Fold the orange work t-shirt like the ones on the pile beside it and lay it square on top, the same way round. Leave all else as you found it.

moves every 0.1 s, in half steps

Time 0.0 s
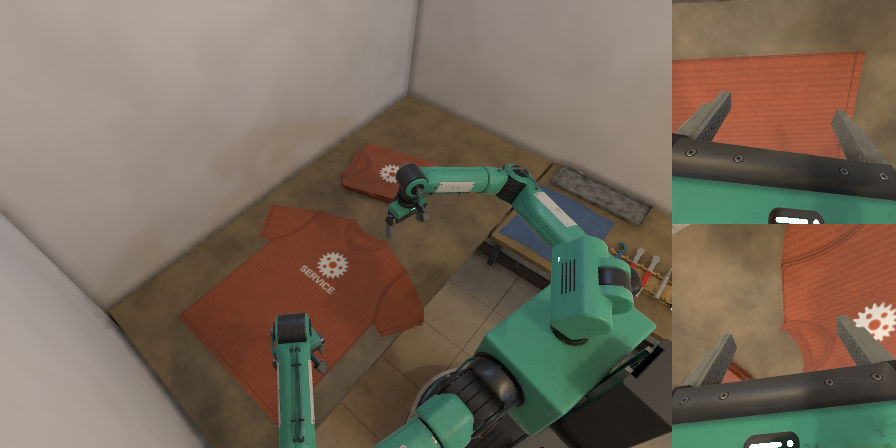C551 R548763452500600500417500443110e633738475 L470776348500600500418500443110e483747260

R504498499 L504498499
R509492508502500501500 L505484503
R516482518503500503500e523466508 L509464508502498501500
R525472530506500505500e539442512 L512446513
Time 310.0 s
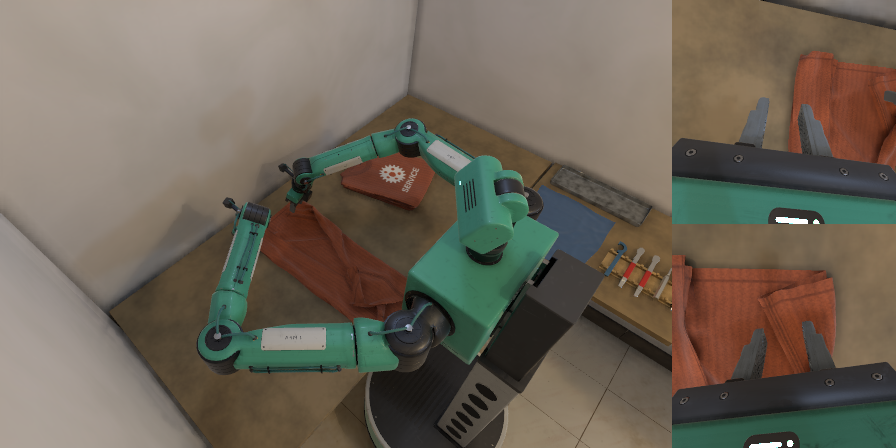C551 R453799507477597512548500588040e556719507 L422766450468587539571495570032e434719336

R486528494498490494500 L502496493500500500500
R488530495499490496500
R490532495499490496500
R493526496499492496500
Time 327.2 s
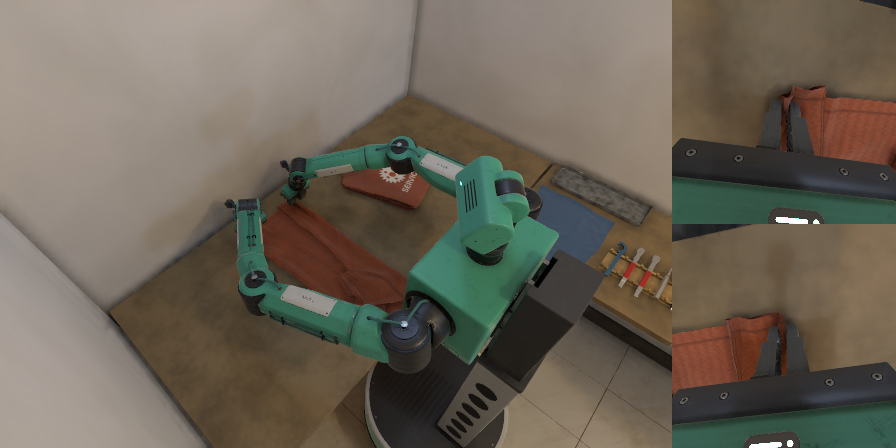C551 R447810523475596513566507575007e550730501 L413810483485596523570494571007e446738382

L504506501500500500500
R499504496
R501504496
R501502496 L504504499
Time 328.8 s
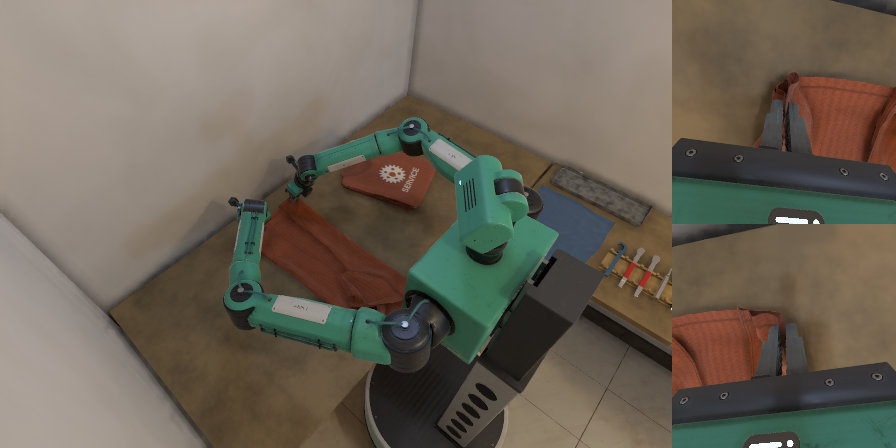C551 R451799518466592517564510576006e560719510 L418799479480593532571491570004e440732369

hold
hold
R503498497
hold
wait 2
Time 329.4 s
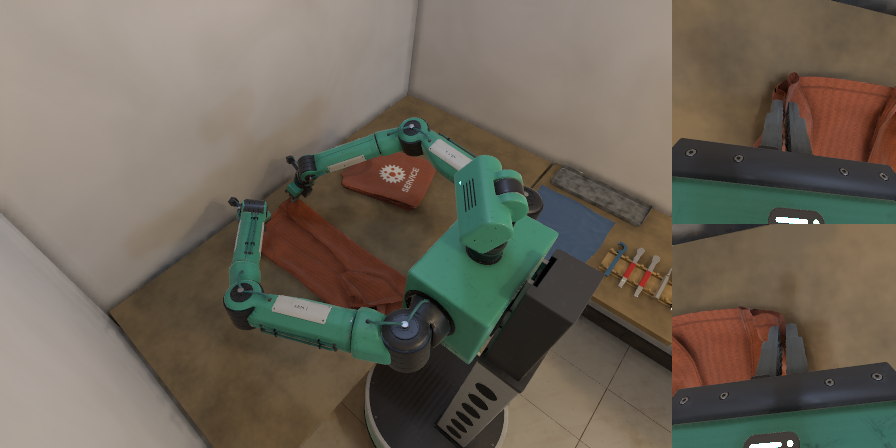C551 R451799517466592517564510576006e560719510 L418799479480593532571491570004e440732369

R510490493502500501500 L506490492502500501500
R518480491503500503500e510480507 L510480485503500503500
R526474488504500505500 L514472477504500505500
R527470486506500507500 L520470475506500505500
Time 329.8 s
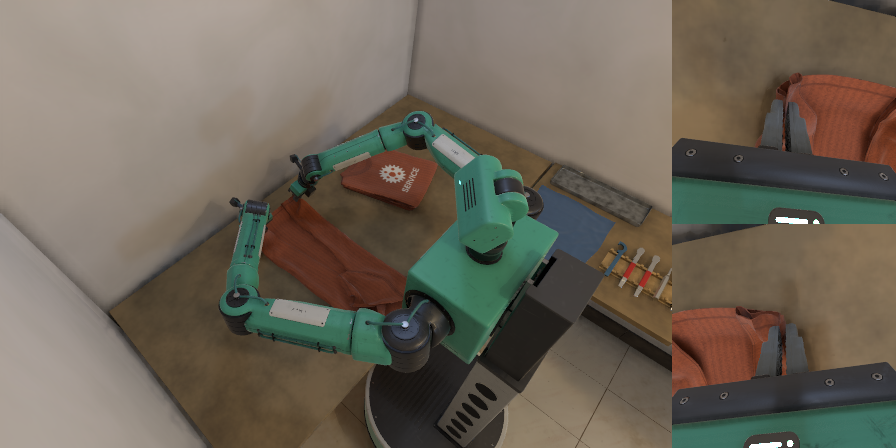C551 R455795515463591519564509576006e563714513 L420795475477591535571491570004e438731365

R530470483506500505500 L521470473506500505500
R530466481506500505500 L521468473506500507500e491484469
R531466478506500507500 L523464472506502507500e492480471
R531462476506500507500 L527460471506502507500
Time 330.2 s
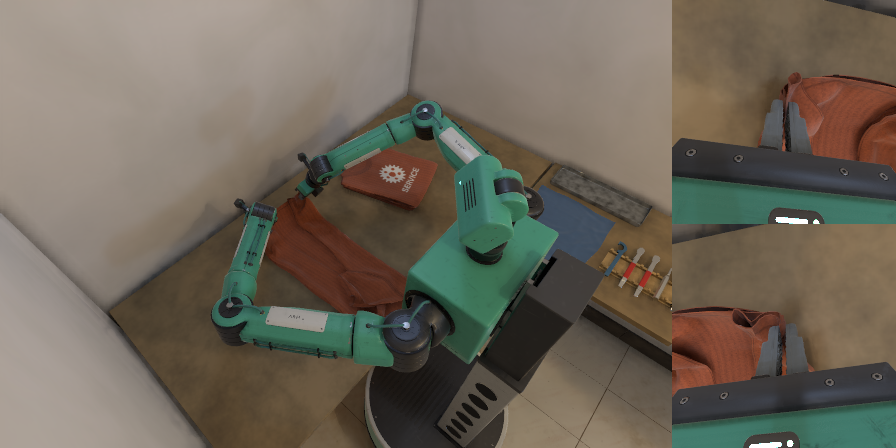C551 R461788511459588524563509577006e569707516 L425788469473588539572491569004e436727357

R530460475504500505500 L529460471504500505500
R532460474504500505500 L527460471503500503500
R532460474504500505500 L528462473503500503500
R532462474503500503500 L528462473504500505500
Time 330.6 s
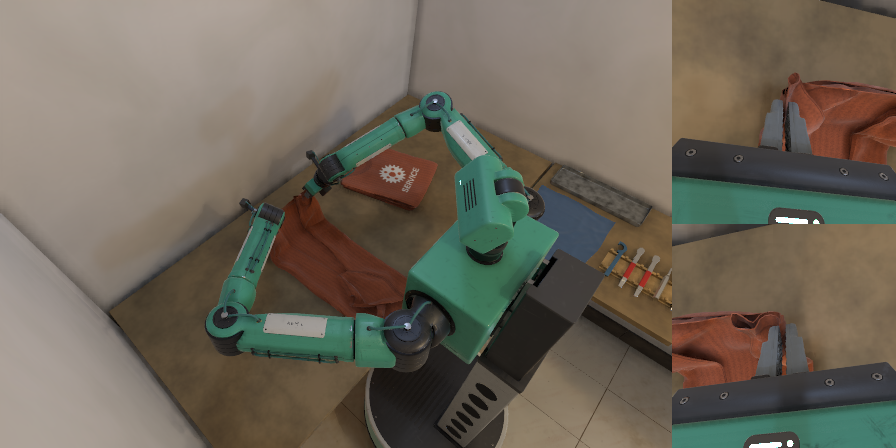C551 R468780506455586526563509577006e575701518 L431780464470586542572492569004e435723349

R528462475503500503500e517472501 L528462475504500505500
R527464478505500503500 L526464476503500503500
R525468478503500503500 L525468478503500503500
R522468481503500503500 L523470479503500503500
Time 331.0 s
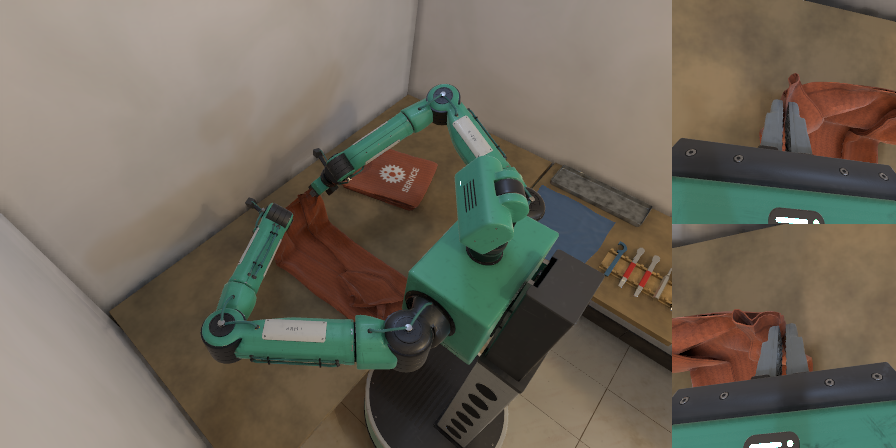C551 R473772501453584529563509577006e580695519 L436773459468584544572492569004e435721344

R520472484 L520472482502500501500
R516478485502500501500 L516476485502500501500
R510488491 L510486491
hold
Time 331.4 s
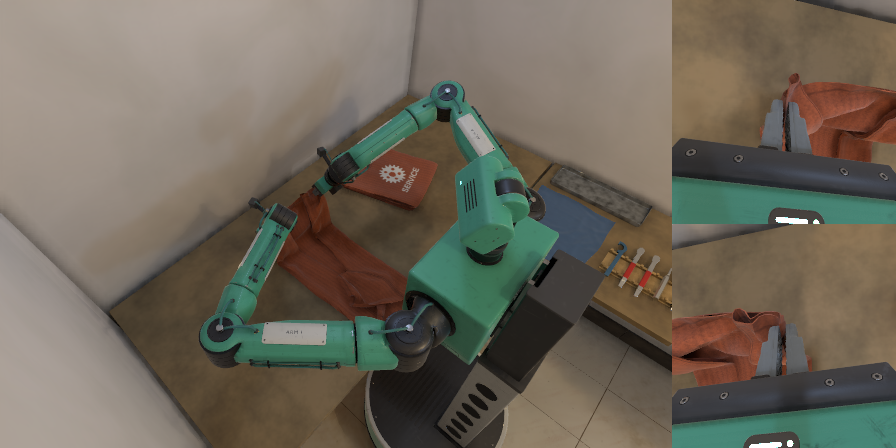C551 R476769499452583530563508577006e582692519 L438769456467583545572492568004e434719341

R502498499
hold
hold
hold
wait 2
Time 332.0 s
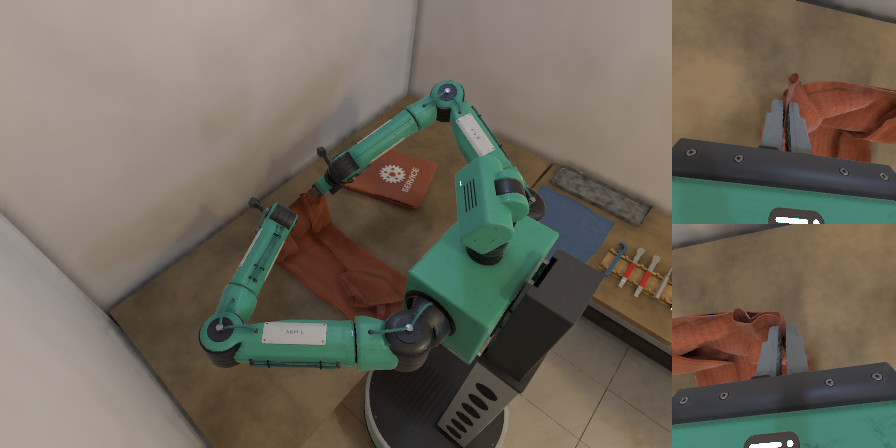C551 R476769499453583530563508577006e582692519 L438769456467583545572492568004e434719341

R510486493501500502500 L510486493501500502500
R520474484 L520472484
R531464476e516476499 L528462475501500502500
R534458473502500501500e520472498 L531458470502500501500
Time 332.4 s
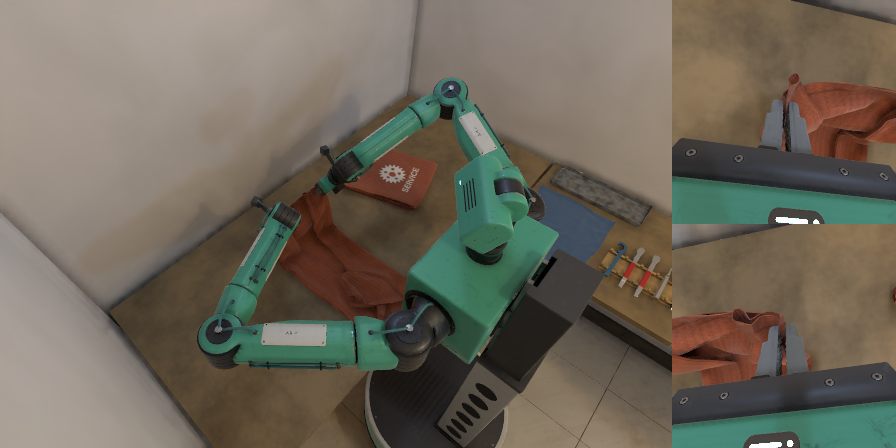C551 R479764496452582530563508577006e585689519 L442764453466582546572492568004e434717339

R537454470503500503500e522472498 L535456469502500501500e501478481
R539454468e524472497 L537454468501502502500e501474483
R539450468502500501500 L539450468501500504500
R540450467502500501500 L540450465
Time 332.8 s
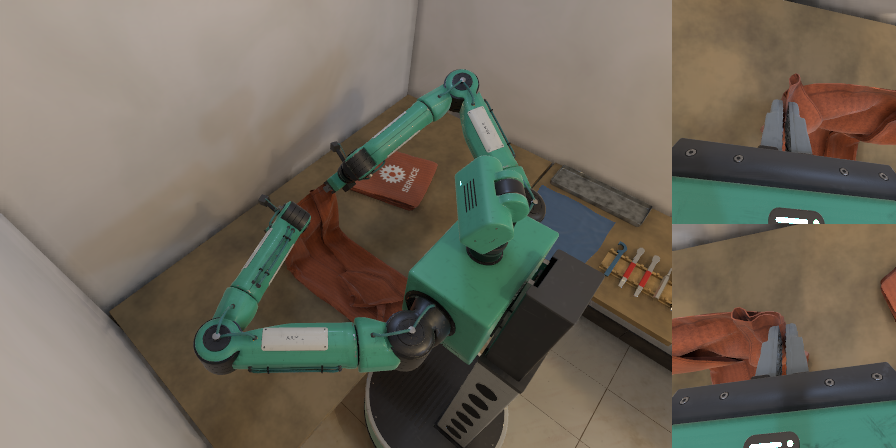C551 R487754489450581532562508578006e590682518 L449755446464581547573492568004e435712334

R540450465 L540450465502500501500
R540452467501500502500 L538452466
R537456470503500503500e521472492 L535454469501500502500
R534458473e518472491 L534458473501500502500
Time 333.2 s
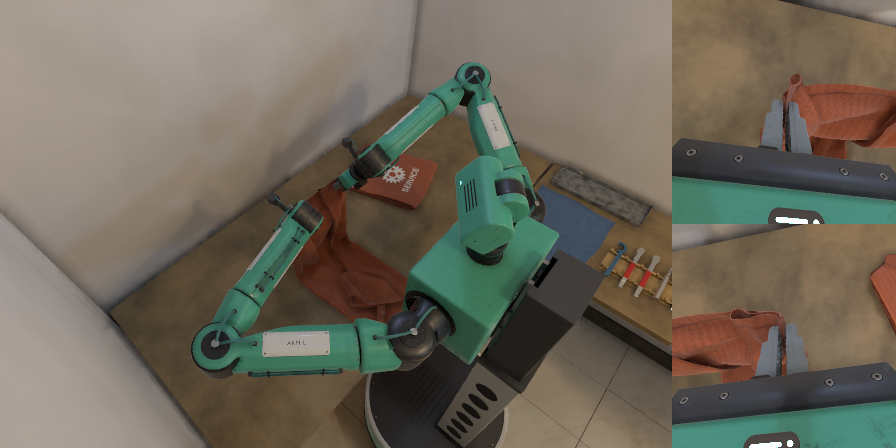C551 R495744483448579533562508578006e596676517 L457744439463580548573492568004e436707330

R529464477e517478493 L529464477502500501500
R525472480500500500500 L524470481
R516482489 L513482488
hold
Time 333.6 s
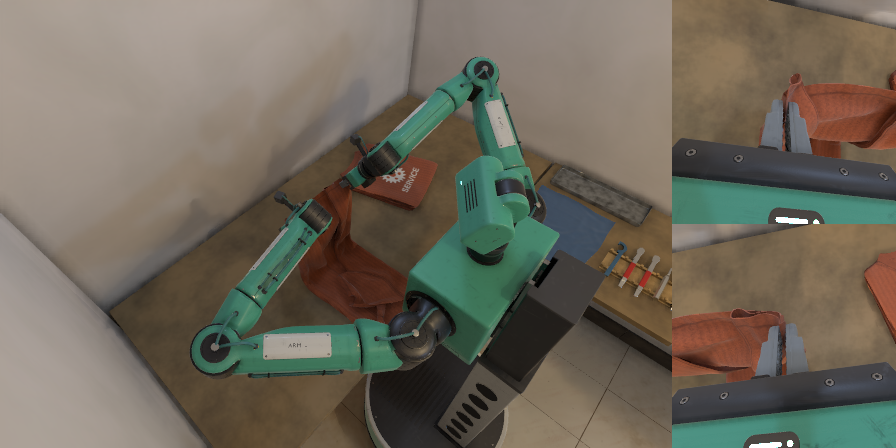C551 R500738479448579533562508578006e600672516 L462738435463579549573492568004e436704328

hold
hold
L502498499501500502500
L504496499
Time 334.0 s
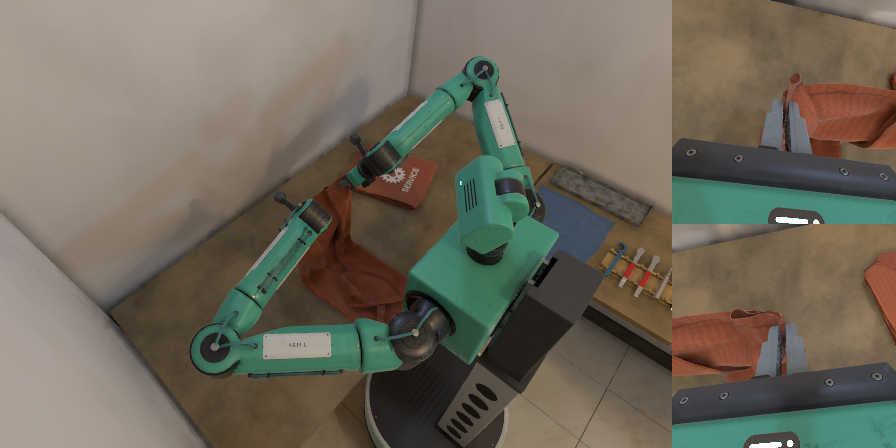C551 R500738479448579533562508578006e600672516 L461739435463579549573492568004e436704328

hold
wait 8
L502498499
R500498500 L500498500
L501498502 B498500500
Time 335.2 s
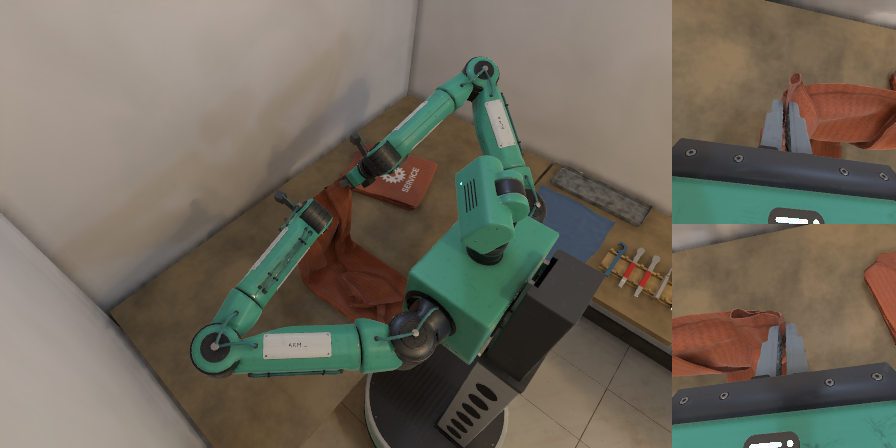C551 R500738479448579533562508578006e600672516 L461738436462579549573492568004e436704329

R499498502 L499498502 B497500500
R499498502 L499498502 B496500500
R497498505 L497498505 B496500500
R494498508 L496498507 B495500500
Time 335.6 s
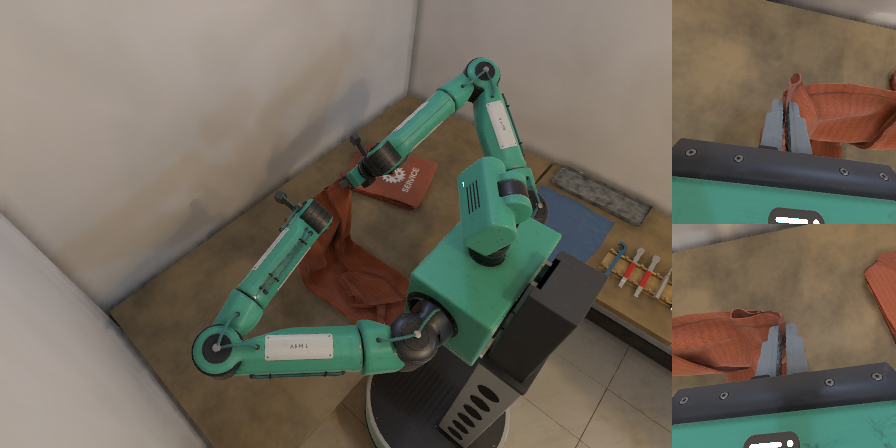C551 R500738479448579533562508578006e600673515 L462738435462579549573492568004e437704328

R492498509 L494498508 B494500500
R492498509 L492498509 B493500500
R494498508 L492498509 B493500500
R493498510501500502500 L490498509 B492500500
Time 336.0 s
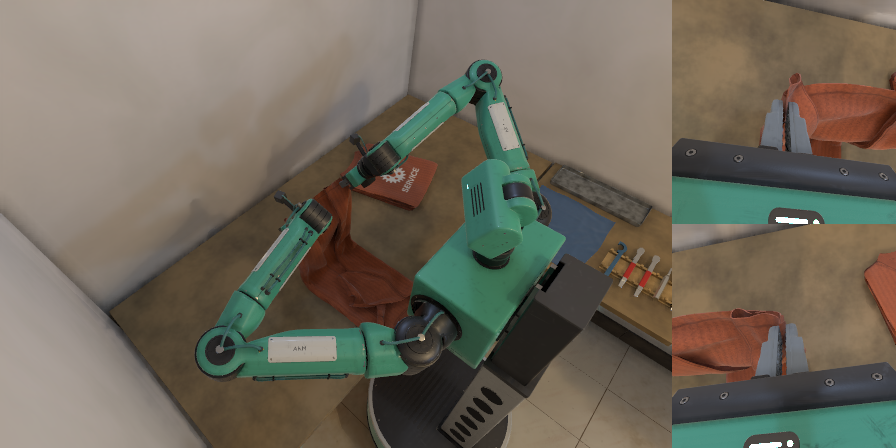C551 R500738479448579533562508578006e602673514 L461738436462579549573492568004e439705327

R489498514 L489498512 B491500500
R487498514 L489498514 B490500500
R487498512 L489496514 B489500500
R487498512e491500498 L486496515 B488500500
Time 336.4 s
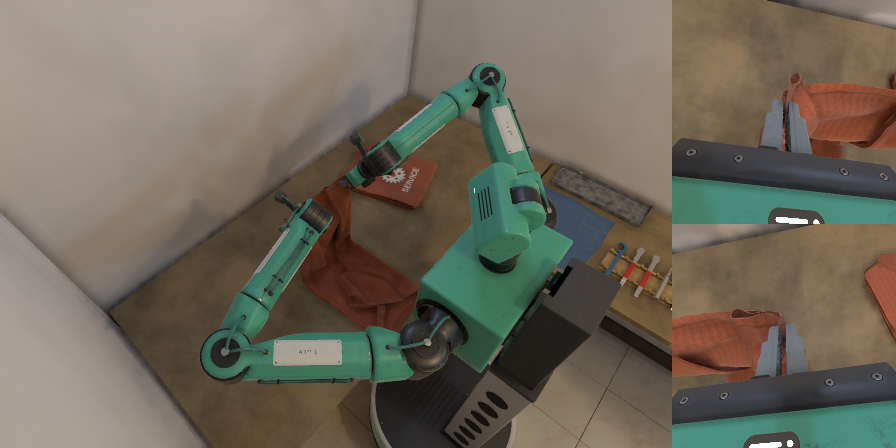C551 R500738479448579533562508578006e604675511 L462738436462579549573492568004e442705326

R486498515 L484498515 B488500500
R484496517 L484498515 B488500500
R482498518 L484498517 B487500500
R482498518 L483498520 B486500500
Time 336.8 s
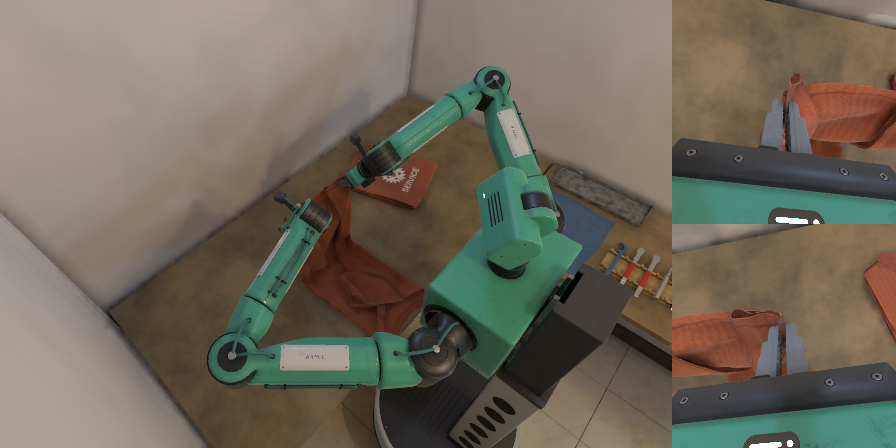C551 R500738479448579533562508578006e607675507 L461738436463579549573492568004e446705324

R484498517 L482498518 B486500500
R482498518 L482498518 B485500500
R481498520 L481498520 B485500500
R481498520 L481498520e500498515 B484500500
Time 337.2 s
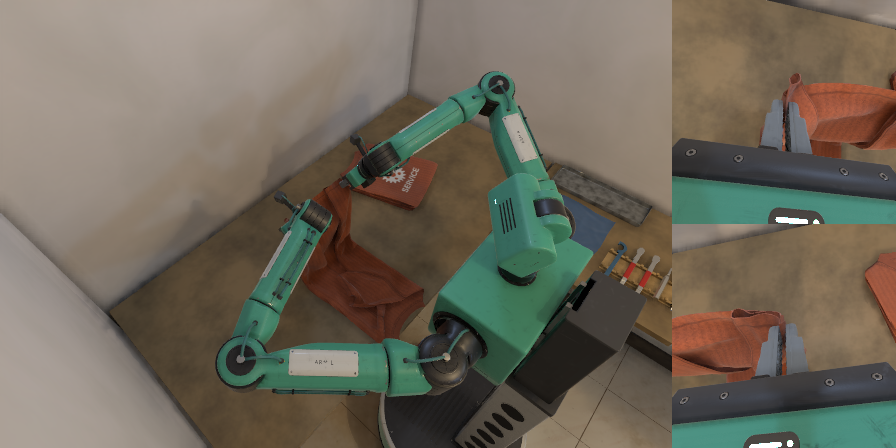C551 R500738479448579533562508578006e609677503 L461738436463579549573492568004e450706322

R480498523 L479496521e501498516 B484500500
R480498523 L479496521e501498516 B484500500
R479496521 L480498523 B484500500
R477498521e484502496 L480498523 B483500500
